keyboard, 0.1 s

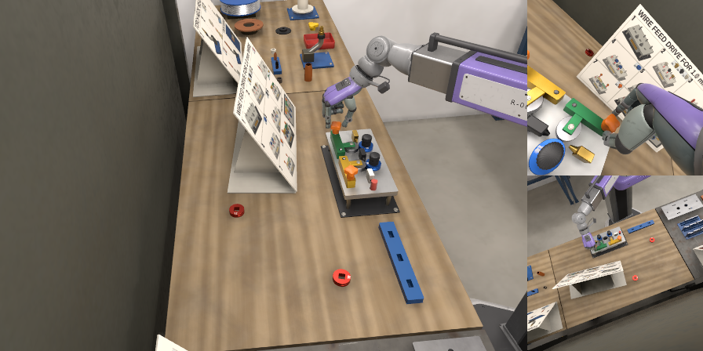R 170 711 1004, 0 100 0, -100 0 -8, 14, tips 14 23 122, 15 69 123, 7 35 80, -8 30 73, -17 32 64. Base. Camera 834, -3 67 75, 100 5 0

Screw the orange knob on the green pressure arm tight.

> thumb -6 2 0 index 6 -2 0
